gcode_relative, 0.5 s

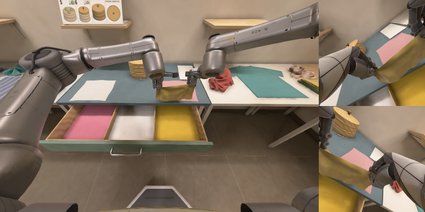R 649 -183 936, 12 0 -99, 99 -1 12, 0, tips 20 55 126, 26 67 137, 7 63 136, -11 62 131. L 648 3 932, 12 0 -99, -99 0 -12, 0, tips 18 -47 134, 28 -59 137, 6 -58 135, -11 -52 131. Base. Head 0 46. Camera 137 -1 1304, 69 0 -72, 0 -100 0

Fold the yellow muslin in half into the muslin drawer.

T1 G91 G1 X-42.4 Y-18.3 Z-46.5 A0.1 B-4.8 C0.1 S0.0
T2 G91 G1 X-40.0 Y-18.2 Z-44.3 A0.0 B-4.7 C-0.3 S0.0
